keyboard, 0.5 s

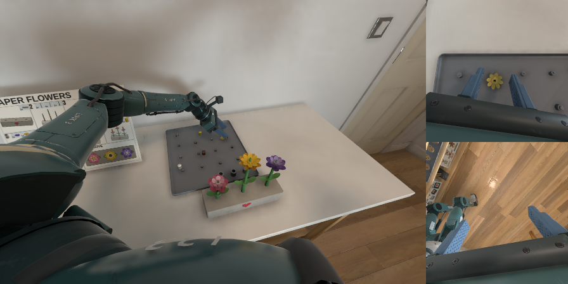R 575 209 -139, 0 100 0, 90 0 -44, 110. L 50 484 572, 65 76 9, 5 8 -100, 48. Base. Head 26 44. Camera 1357, 0 70 72, 100 0 0

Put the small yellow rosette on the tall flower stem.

L> f24 w1 j1
